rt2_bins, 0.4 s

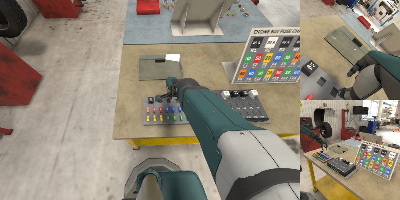R 46 543 100, 0 0 -100, 1 100 0, 19, tips 15 23 125, 15 71 125, 7 43 74. Base. Head 88 62. Camera -59 237 613, 2 47 -88, 100 -3 0

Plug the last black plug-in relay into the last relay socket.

0 128 128 128 128 128 128 202 128 128 128 128 128 128 128 128 128 69 128 128 128 128
